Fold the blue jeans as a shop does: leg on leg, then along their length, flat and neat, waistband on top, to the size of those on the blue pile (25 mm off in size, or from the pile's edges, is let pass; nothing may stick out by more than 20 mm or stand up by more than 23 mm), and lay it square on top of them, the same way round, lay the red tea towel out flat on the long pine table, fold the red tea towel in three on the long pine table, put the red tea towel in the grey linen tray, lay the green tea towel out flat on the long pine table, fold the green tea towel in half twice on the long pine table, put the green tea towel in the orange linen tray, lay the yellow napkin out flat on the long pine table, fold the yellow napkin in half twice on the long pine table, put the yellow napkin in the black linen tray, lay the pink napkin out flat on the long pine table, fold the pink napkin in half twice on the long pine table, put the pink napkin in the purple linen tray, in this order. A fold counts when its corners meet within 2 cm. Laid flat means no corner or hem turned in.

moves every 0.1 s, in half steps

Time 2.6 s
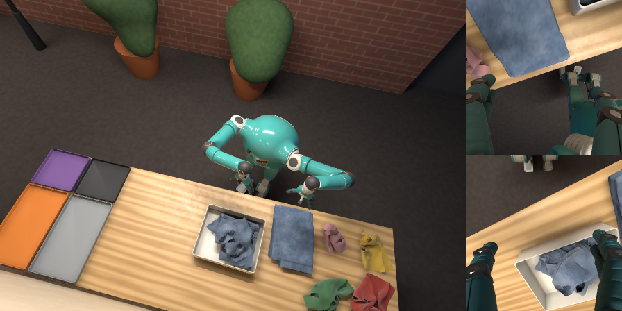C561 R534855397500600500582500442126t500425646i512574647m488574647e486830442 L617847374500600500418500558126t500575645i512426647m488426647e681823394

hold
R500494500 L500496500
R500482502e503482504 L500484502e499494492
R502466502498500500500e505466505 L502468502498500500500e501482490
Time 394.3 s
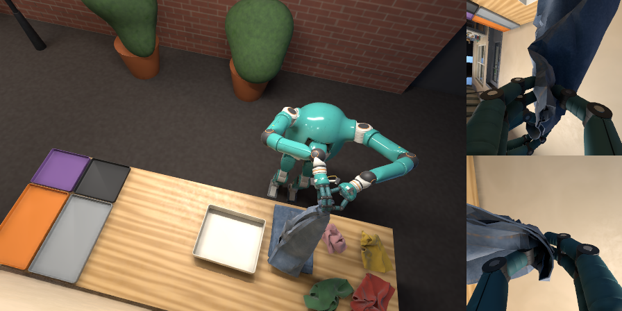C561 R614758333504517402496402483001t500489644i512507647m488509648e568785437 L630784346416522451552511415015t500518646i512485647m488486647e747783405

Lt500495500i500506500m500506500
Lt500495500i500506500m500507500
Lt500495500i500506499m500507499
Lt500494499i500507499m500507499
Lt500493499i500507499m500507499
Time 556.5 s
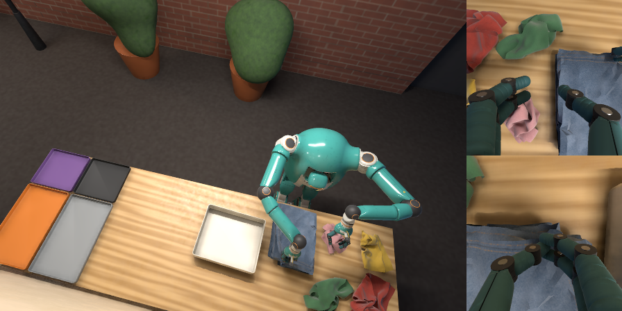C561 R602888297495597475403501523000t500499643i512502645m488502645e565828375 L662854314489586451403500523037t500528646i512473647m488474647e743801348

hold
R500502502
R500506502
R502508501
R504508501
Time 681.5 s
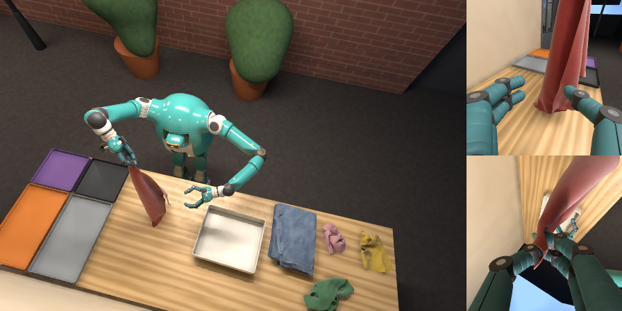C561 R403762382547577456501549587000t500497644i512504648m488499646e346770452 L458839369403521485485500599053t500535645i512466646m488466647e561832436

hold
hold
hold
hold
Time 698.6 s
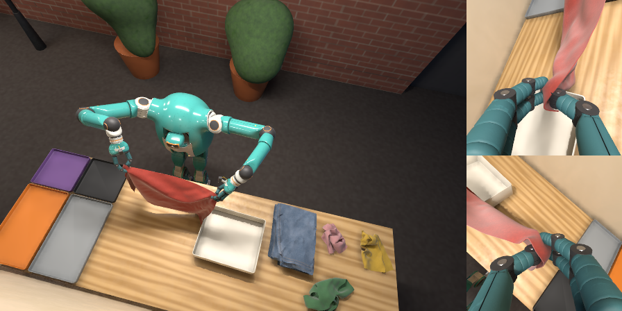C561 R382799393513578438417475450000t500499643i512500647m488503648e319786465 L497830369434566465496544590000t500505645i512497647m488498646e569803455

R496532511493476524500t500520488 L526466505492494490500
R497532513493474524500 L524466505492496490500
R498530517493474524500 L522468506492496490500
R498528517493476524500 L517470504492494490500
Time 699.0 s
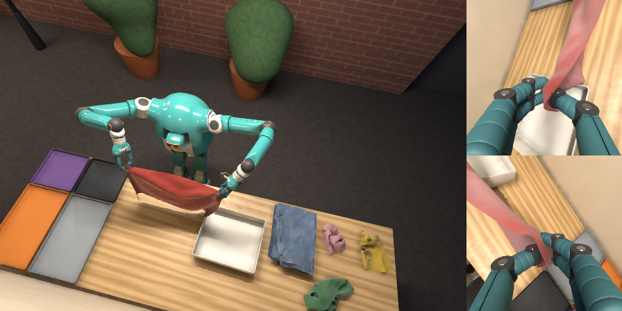C561 R381805396511576436434458438000t500500642i512500647m488504649e316789468 L502823370440569459497550587000t500505645i512497647m488498646e569797460

R496528517495476526500 L516472507492494490500
R497528515495476526500 L512472508492494490500
R501528514495476524500 L510472506492494490500
R503524512494478520500 L507474505492494490500
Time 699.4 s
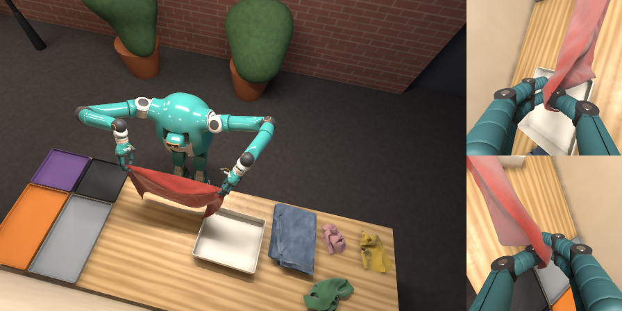C561 R381811399509575435454445430000t500500642i512501647m488504649e313791470 L505817371448570452497555583000t500505645i512497647m488498646e568792464

R503518512496482517500 L505478505492496491500
R500514510497486513500 L503484503495498495500
R499510506498492509500 L500488502497498497500
R500504502499496504500 L500494500
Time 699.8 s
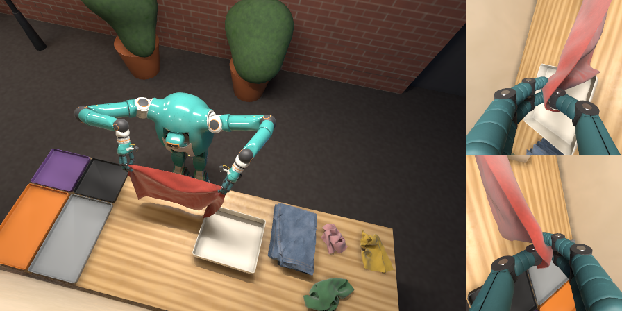C561 R381814401508574433465439428000t500501642i512501647m488504649e312792472 L505814372452570448498558581000t500505645i512497647m488498646e568791466

hold
hold
hold
hold
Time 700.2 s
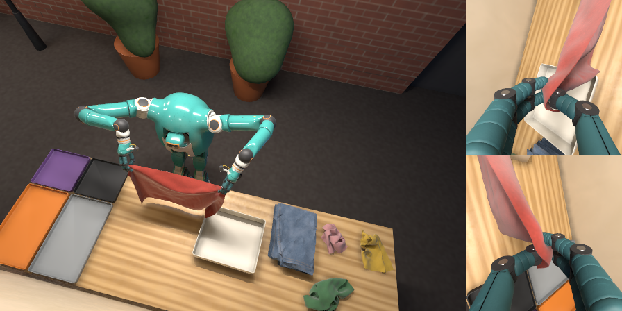C561 R381814401508574433466439428000t500501642i512501647m488504649e312792472 L505814371452570448498558581000t500505645i512497647m488498646e568791466

R500502500
R500504500
hold
hold
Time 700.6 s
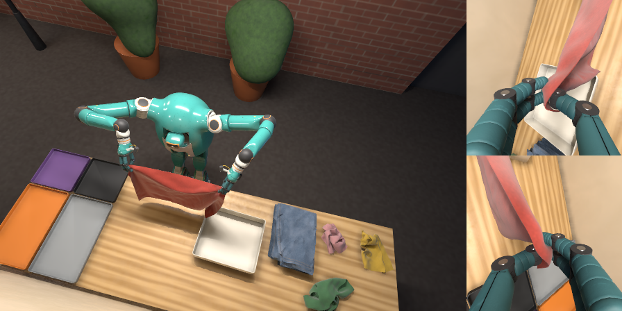C561 R381815401508574434466439428000t500501642i512501647m488504649e312792472 L505814371451570448498558581000t500505645i512497647m488498646e568791466

hold
hold
hold
hold
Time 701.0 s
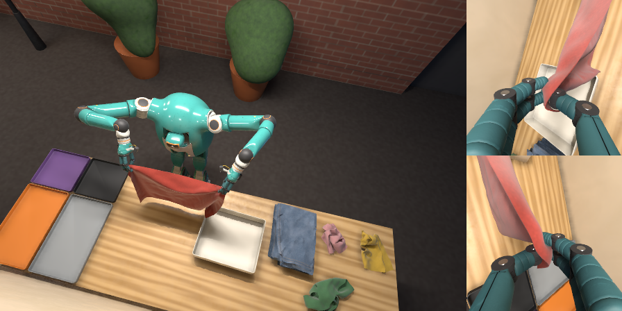C561 R381815401508574433466439428000t500501642i512501647m488504649e312792472 L505814371451570448498558581000t500505645i512497647m488498646e568791466

hold
B499498500
B497493499
R498500500 B495486499
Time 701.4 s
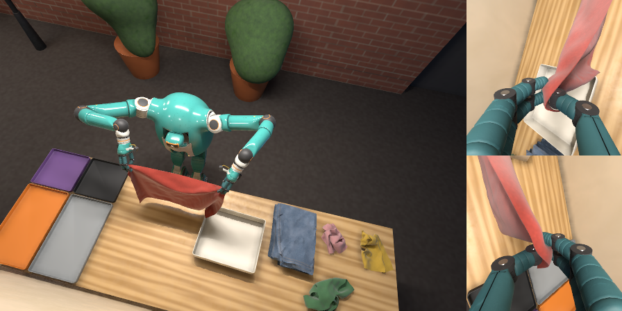C561 R380815401508574434466439428000t500501642i512501647m488504649e311792473 L504814372451570448498558581000t500505645i512497647m488498646e567791466

B492479499
B490474498
B488470497
B487467497
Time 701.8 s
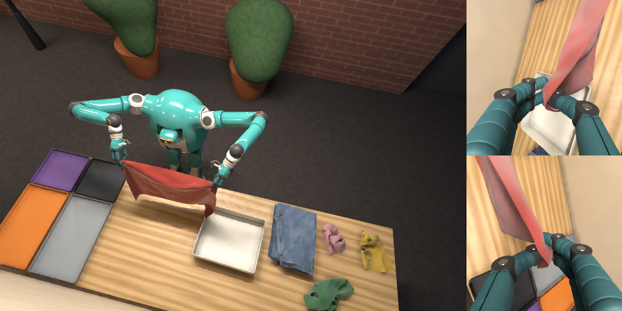C561 R368815409507574433465439429000t500501642i512501647m488504649e301792480 L492814379451570449498558581000t500505645i512497647m488498646e557791472

B487466498
B488467498
B488469497
B489473497
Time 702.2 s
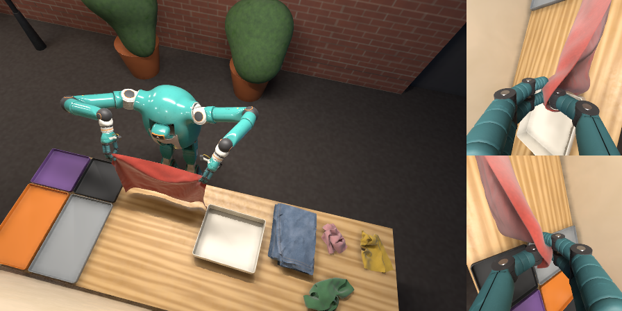C561 R354815418507574433464439429000t500501642i512501647m488504649e288792489 L478814387451570449499558581000t500505645i512497647m488498646e544791479

B491478498
B494484499
B496490500
hold
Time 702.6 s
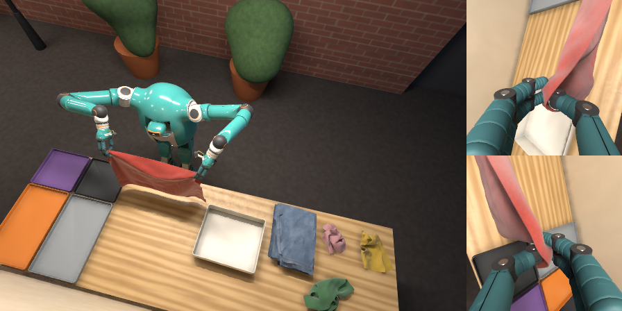C561 R348815422507574433464439429000t500501642i512501647m488504649e281792494 L472814391451570449499558581000t500505645i512497647m488498646e537791483

hold
hold
hold
hold
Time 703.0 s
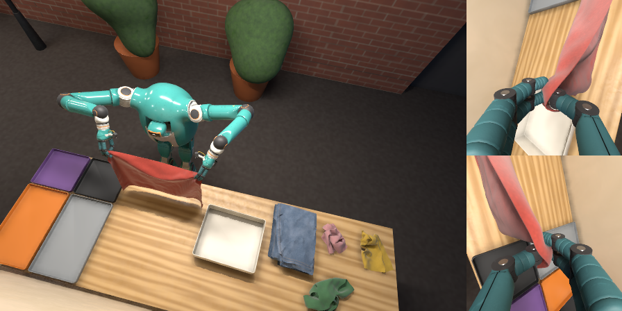C561 R349815422507574433464439429000t500501642i512501647m488504649e281792494 L473814390451570449499558581000t500505645i512497647m488498646e537791483

hold
hold
hold
hold
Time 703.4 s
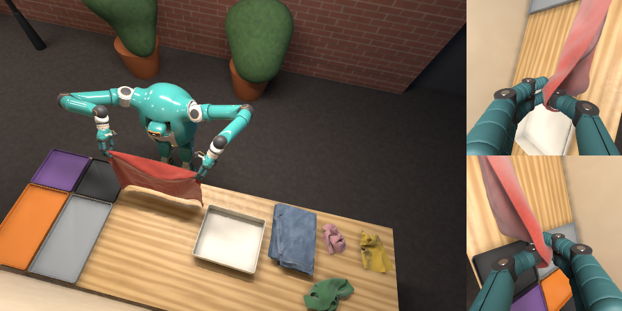C561 R349815422507574433464439429000t500501642i512501647m488504649e281792494 L473814390451570449499558581000t500505645i512497647m488498646e537791483

hold
hold
E500502
E505517
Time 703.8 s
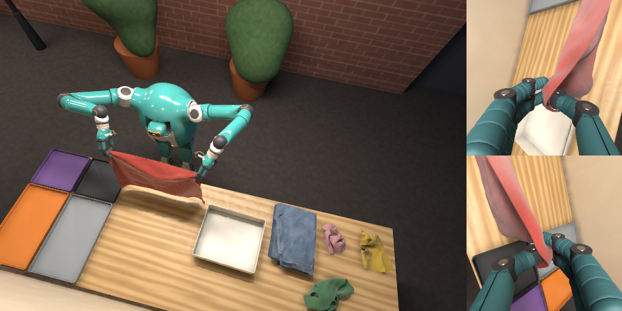C561 R349815422507574433464439429000t500501642i512501647m488504649e281792494 L473814390451570449499558581000t500505645i512497647m488498646e537791483

E514545
E524574
E530589
E528583
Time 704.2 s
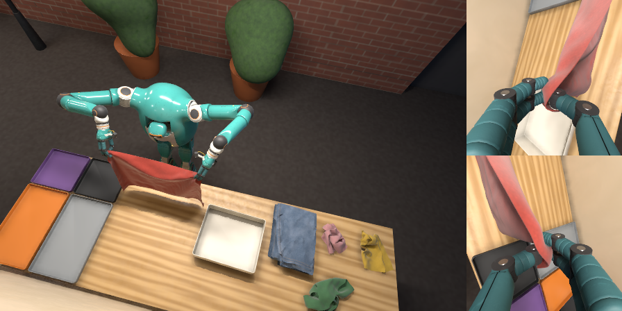C561 R349815422507574433464439429000t500501642i512501647m488504649e281792494 L473814390451570449499558581000t500505645i512497647m488498646e537791483

E519557
hold
hold
hold
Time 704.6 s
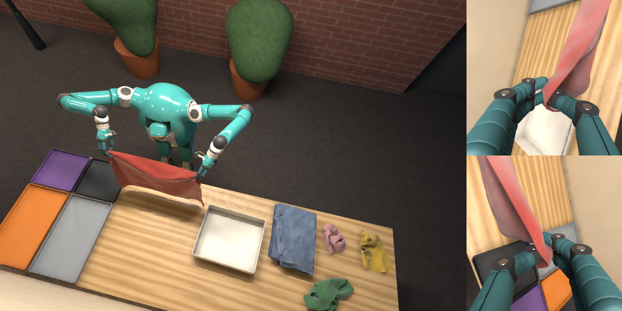C561 R349815422507574433464439429000t500501642i512501647m488504649e281792494 L473814390451570449499558581000t500505645i512497647m488498646e537791483

hold
hold
hold
hold
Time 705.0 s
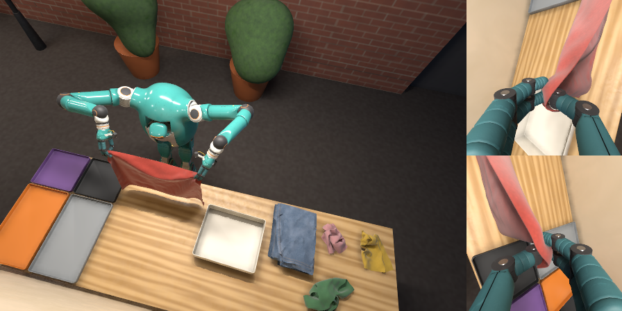C561 R349815422507574433464439429000t500501642i512501647m488504649e281792494 L473814390451570449499558581000t500505645i512497647m488498646e537791483

hold
hold
hold
hold
hold
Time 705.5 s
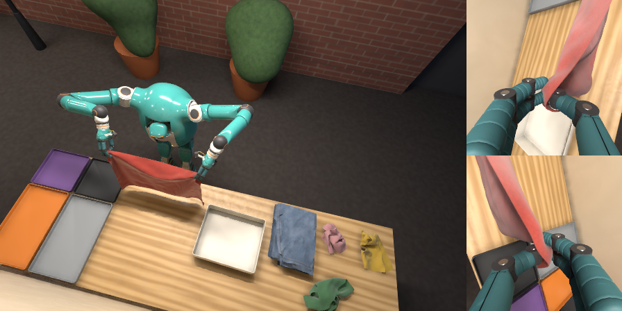C561 R349815422507574433464439429000t500501642i512501647m488504649e281792494 L473814390451570449499558581000t500505645i512497647m488498646e537791483

hold
hold
hold
hold
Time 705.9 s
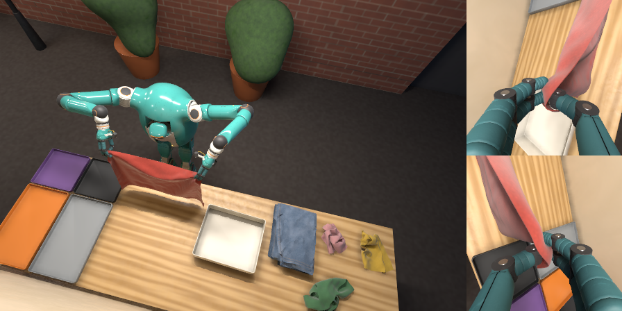C561 R349815422507574433464439429000t500501642i512501647m488504649e281792494 L473814390451570449499558581000t500505645i512497647m488498646e537791483

hold
hold
R500492504498500500500 L502492502498500500500
R501486506 L506486503
R499488506 L512488503498500500500
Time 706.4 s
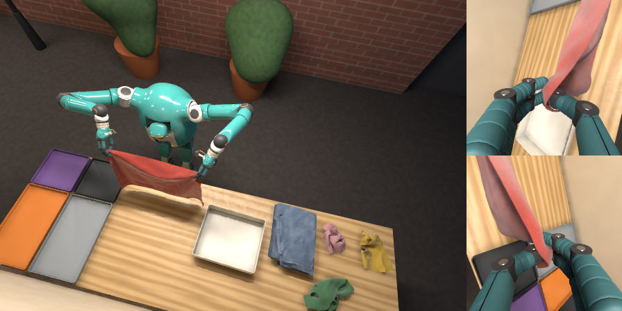C561 R349813422507574433464439430000t500501642i512501647m488504649e281792495 L474812391450570448499559581000t500505645i512497647m488498646e537790484

L518496498
R498500500 L518500495
R498502500 L516502495
R496502500 L514502497
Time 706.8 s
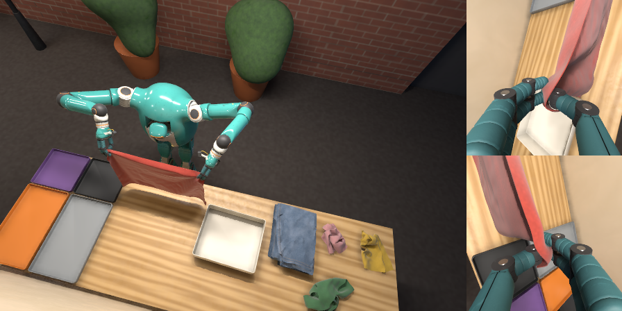C561 R348813423507574433464439429000t500501642i512501647m488504649e281792495 L477812390450570448499559581000t500505645i512497647m488498646e537789486

L510500499
hold
hold
hold
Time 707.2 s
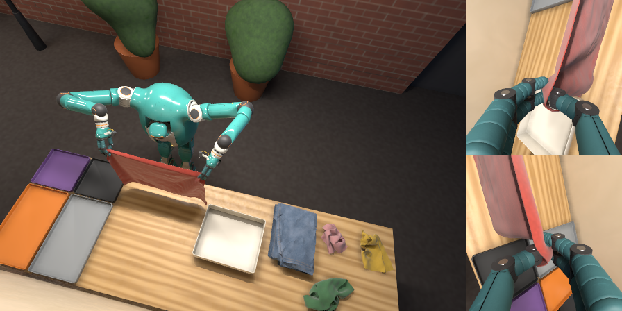C561 R348813423507574433464439429000t500501642i512501647m488504649e281792495 L478812390450570448499559581000t500505645i512497647m488498646e537788487

hold
hold
hold
hold
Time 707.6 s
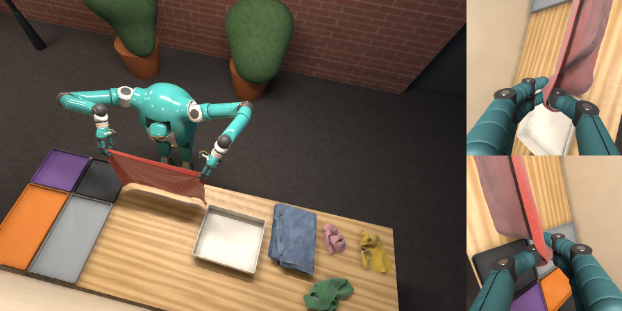C561 R348813423507574433464439429000t500501642i512501647m488504649e281792495 L478812390450570448499559581000t500505645i512497647m488498646e537788487

hold
hold
hold
hold
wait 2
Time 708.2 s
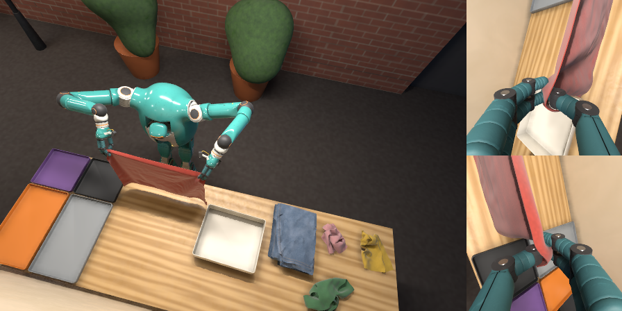C561 R348813423507574433464439429000t500501642i512501647m488504649e281792495 L478812390450570448499559581000t500505645i512497647m488498646e537788487

hold
hold
hold
R500502500504498500500 L500502500506502498500
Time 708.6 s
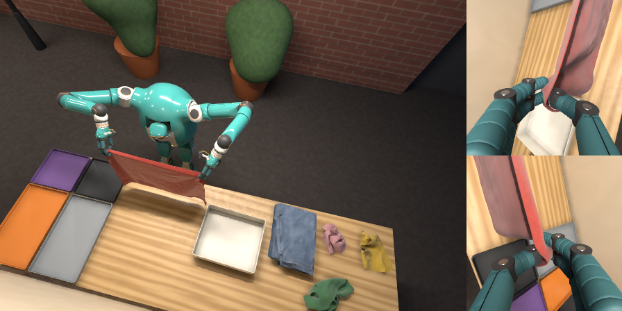C561 R348813423507574433464439429000t500501642i512501647m488504649e281792495 L478812390451570449499559581000t500505645i512497647m488498646e537788487

R500506498512496499500 L500504498511502493500
R499510494520494498500 L500510496517504489500
R499512494528492498500 L498514496523506484500
R498512494530492496500 L498514496527506482500
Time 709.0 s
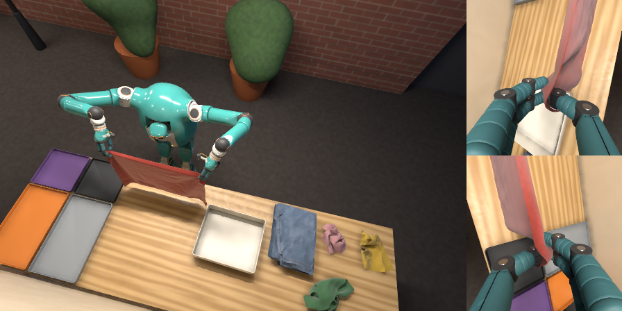C561 R348815422511584447467452418000t500501642i512501647m488504649e283792492 L478815390456581461507546588000t500505645i512497647m488498646e537798474

R498514494530492496500 L498514498527506482500
R496514496530492497500 L498516500527506482500
R498514496530492497500 L500516500527506482500
R499514494530492496500 L500516498527506482500
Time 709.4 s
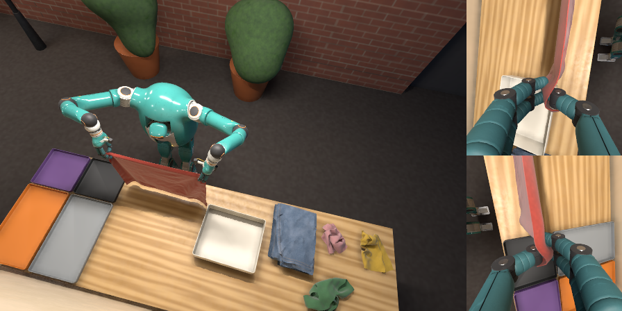C561 R348819422516593467471473408000t500501642i512501648m488504649e286793486 L478818390466592481516526595000t500505645i512497647m488498646e530805458

R499514494530492496500 L498516496527506482500
R498514494530492497500t500517489 L498516496527506482500e460494453
R498514494528492498500e524502470 L498516498525506484500e463486463
R498512496524494498500 L498512500521504486500e470486474
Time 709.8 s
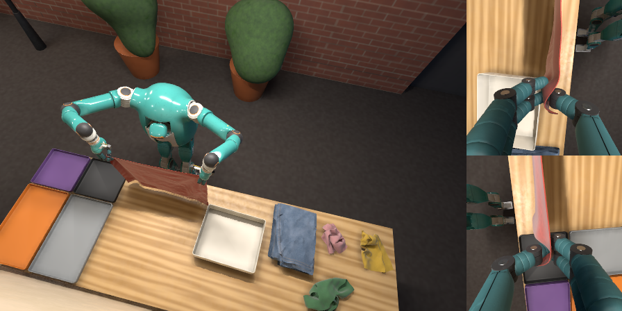C561 R348822421519598489476494403000t500502642i512501648m488504649e290795479 L477822390477597500522505597000t500504645i512497647m488498646e521805447

R500504498516496499500 L500504500513502491500e479486484
L500506500508502495500
R498504500502498500500
R498498500
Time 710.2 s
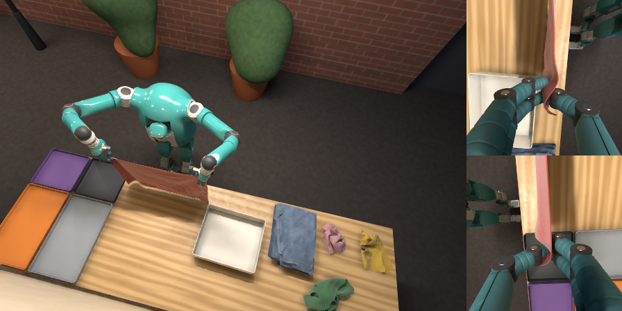C561 R348823421520598495478500403000t500502641i512501648m488504649e292795477 L477822390480598505523500597000t500504645i512497647m488498646e518803445

hold
hold
hold
hold
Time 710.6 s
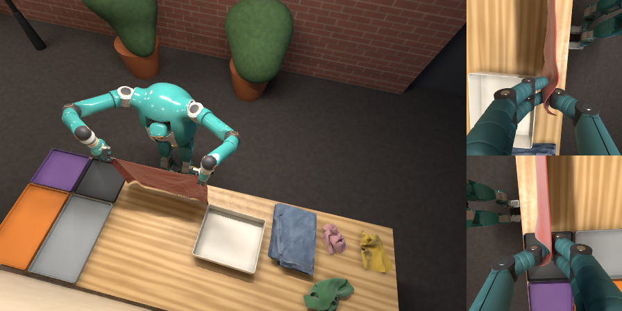C561 R348823421520598495478500403000t500502641i512501648m488504649e293795477 L477822390480598505523500597000t500504645i512497647m488498646e519803445

hold
hold
hold
hold
hold
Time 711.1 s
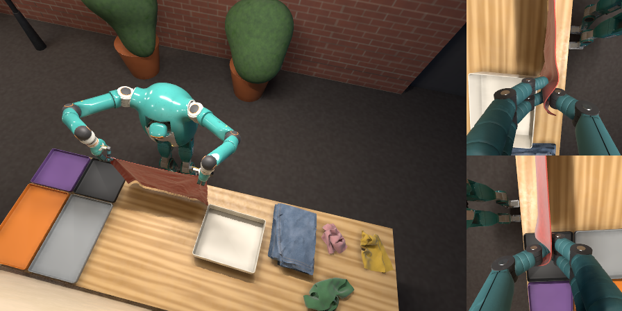C561 R348823421520598495478499403000t500502641i512501648m488504649e293795477 L477822390480598505523500597000t500504645i512497647m488498646e519803445

hold
hold
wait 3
R503502494 L500502498
R509506487498500500500 L499504492498500500500e502494504
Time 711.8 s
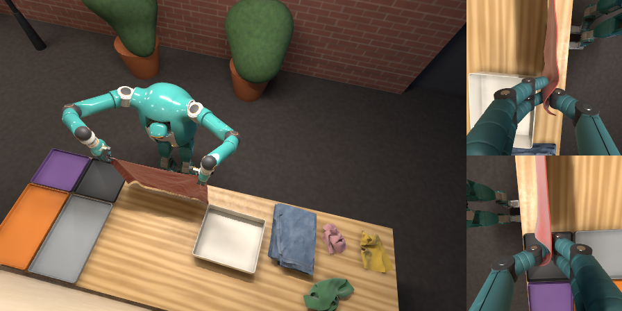C561 R348823420520598495478499403000t500502641i512501648m488504649e293795477 L477823390480598505523500597000t500504645i512497647m488498646e519803445

R518512478496500502500 L497508484496500500500e502492504
R524516472494500502500 L494510480494498502500e500496502
R525516468494500502500 L492512475492498505500
R525516462492500503500 L490516471490500505500
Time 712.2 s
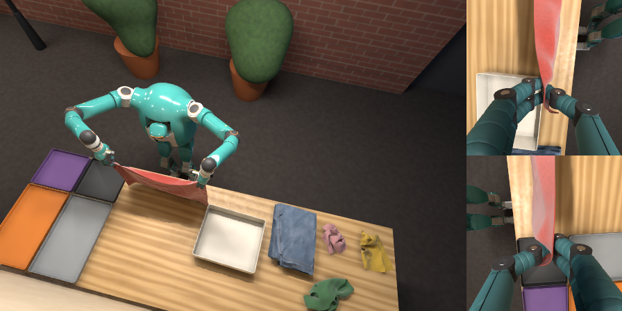C561 R353826413518598491477495403000t500502641i512501648m488504649e296795473 L476825385478597500522505597000t500504645i512497647m488498646e518802445

R521530458492502503500 L487526467490500503500
R514532457492502505500 L485526463490498503500
R511532459490500505500 L483528463490496503500
R509534459491500507500 L481532465490496501500
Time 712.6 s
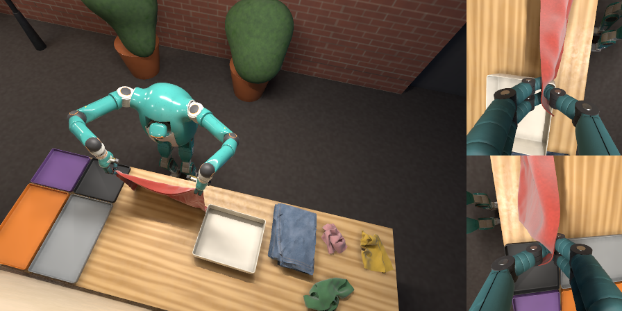C561 R356833404515598485477488403000t500502641i512501648m488504649e301798468 L473831377476597493520512597000t500504645i512497647m488498646e517805443

R505538459491500507500 L477532466490496501500
R502540458490500505500 L475532464492498501500
R498540458490502505500 L477534464492498501500
R497536460491502507500 L477536466490496501500
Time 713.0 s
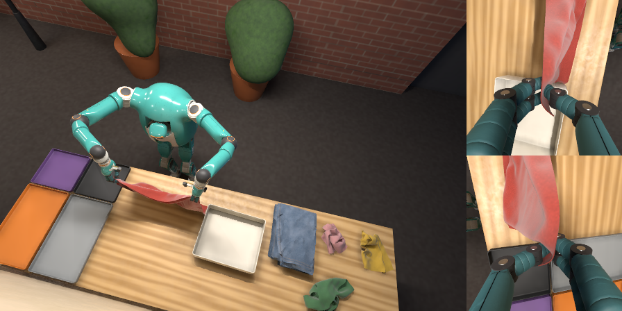C561 R356842395510597478476481405000t500502641i512501648m488504649e304802464 L467839369476596486518518597000t500504645i512497647m488498646e514808440

R495534462491500507500 L477538470490494501500
R493536464493500507500 L476540472490494501500
R491538467493502509500 L476540472490494501500
R491538469491502511500 L476540472492492503500
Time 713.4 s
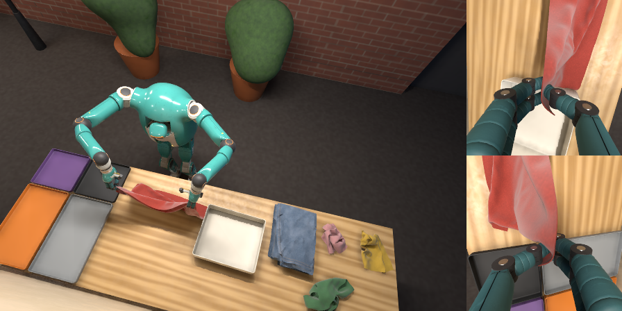C561 R354850387504596473477474406000t500502641i512501648m488504649e307805462 L462847362476595479514525596000t500504645i512497647m488498646e512813438

R494538470491502511500 L476540472492490503500
R493540468491502511500 L478540472490490501500
R494538470493500511500 L476544474490492501500
R494536472493500509500 L476546476492492501500
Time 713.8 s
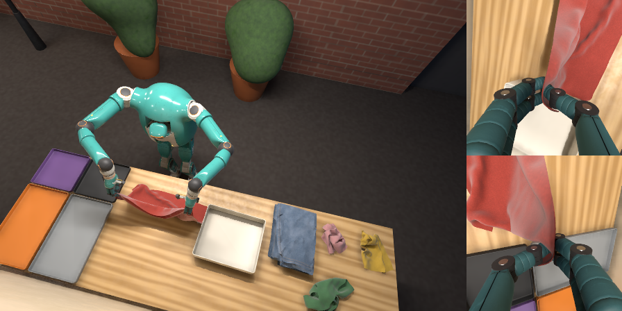C561 R353858380497594467479467408000t500502641i512501648m488504648e310809459 L457857356477593471507531595000t500504645i512497647m488498646e510817435

R494530476493502509500 L478540478494492501500
R496526480493502507500 L484532481494492501500
R499518486495500506500 L489524487494494501500
R499512492 L493516493
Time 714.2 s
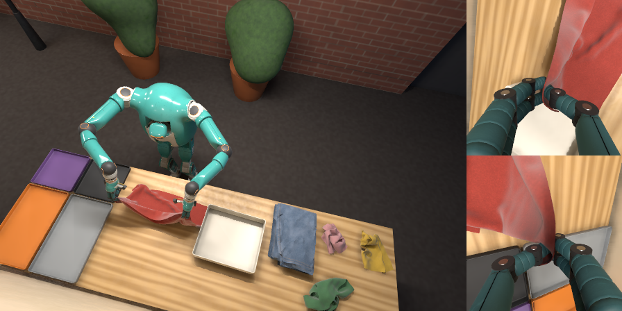C561 R352863376492593463480462410000t500502641i512501648m488504648e312811458 L454863352478592467502535594000t500504645i512497647m488498646e507821434

R500506496 L496508496
hold
R500500500
hold
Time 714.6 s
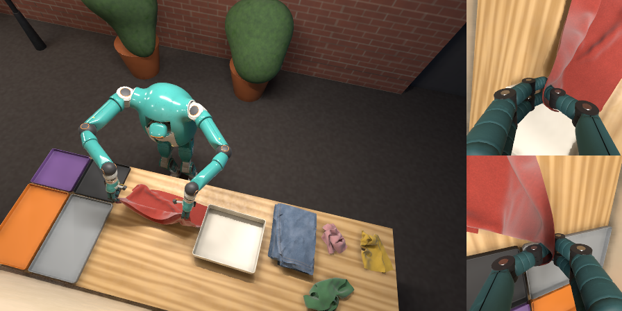C561 R352863376492593463480462410000t500502641i512501648m488504648e312812458 L453864352478592466502535594000t500504645i512497647m488498646e507821434

hold
hold
hold
hold
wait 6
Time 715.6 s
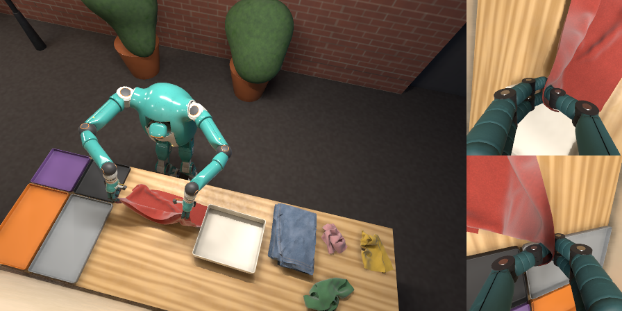C561 R352863376492593463480462410000t500502641i512501648m488504648e312811458 L454864352478592466502535594000t500504645i512497647m488498646e507821434

B505500500
B518500500
B534500499
B547500499
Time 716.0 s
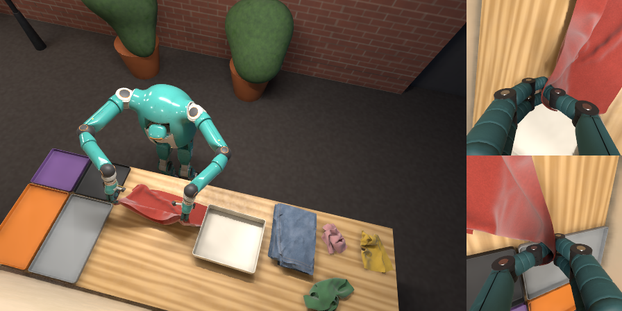C561 R351862370492592462480461410000t500502641i512501648m488504648e311811451 L452863346478591466502536593000t500504645i512497647m488498646e505821427

B552499498
B550499499
B540500499
B525500499
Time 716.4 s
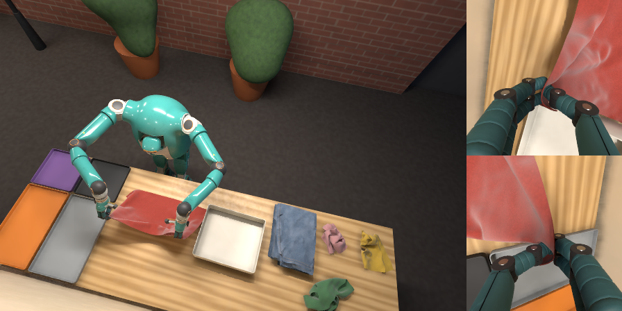C561 R344864348492593463479463410000t500502641i512501648m488504648e305811431 L446864324478592467503535594000t500504645i512497647m488498646e500821406

hold
hold
hold
hold
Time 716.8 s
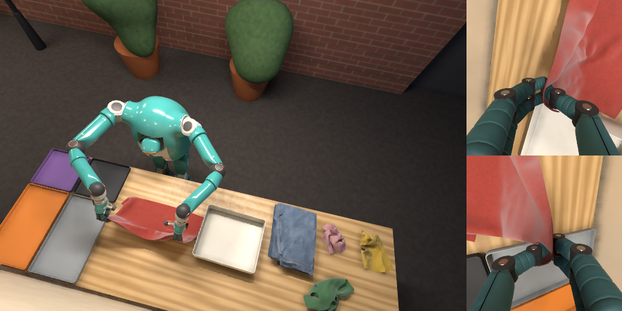C561 R344863348492592463479462410000t500502641i512501648m488504648e305811429 L445863323478592466503535594000t500504645i512497647m488498646e499821404

hold
hold
hold
hold
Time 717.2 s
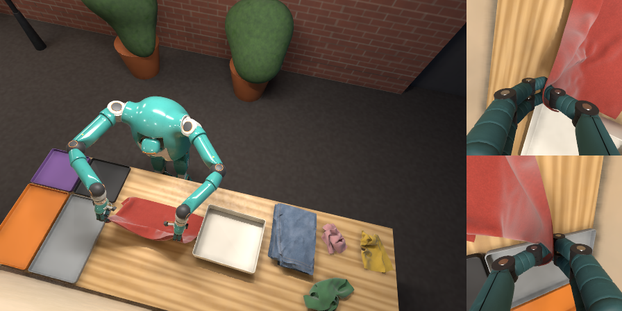C561 R344863347492593463479462410000t500502641i512501648m488504648e305811429 L445864322478592467503535594000t500504645i512497647m488498646e499821404

hold
hold
R500500500
hold
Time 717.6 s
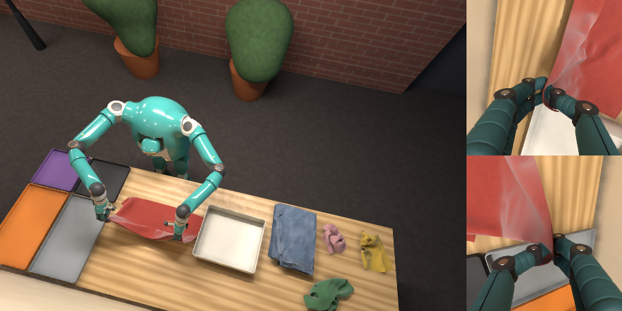C561 R344863347492593463479462410000t500502641i512501648m488504648e305811429 L445864322478592467503535594000t500504645i512497647m488498646e499821404

R500498500
hold
hold
hold
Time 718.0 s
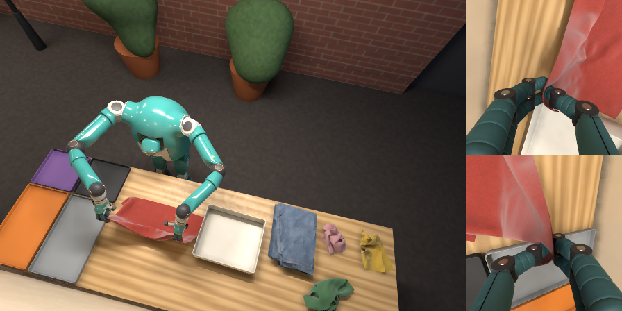C561 R344863347492593463479462410000t500502641i512501648m488504648e305811429 L445864322478592467503535594000t500504645i512497647m488498646e499821404

hold
hold
hold
hold
R497494494496502500500 L498492496496498500500
